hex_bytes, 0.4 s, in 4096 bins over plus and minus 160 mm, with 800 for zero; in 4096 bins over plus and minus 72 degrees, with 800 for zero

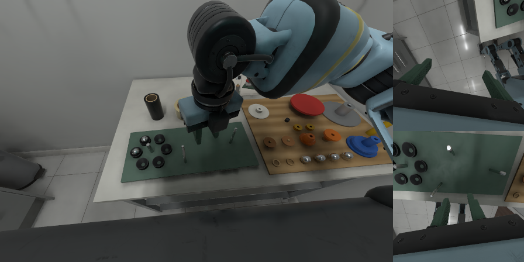R 26 278 184, 0 100 0, 92 0 39, 38. L -420 175 63, 0 100 0, 91 0 -41, 110. Base. Head -5 54. Camera 435, 0 81 58, 100 0 0

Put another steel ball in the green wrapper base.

605BE28398017FB8B5A7D800800800800800800000800800800800800
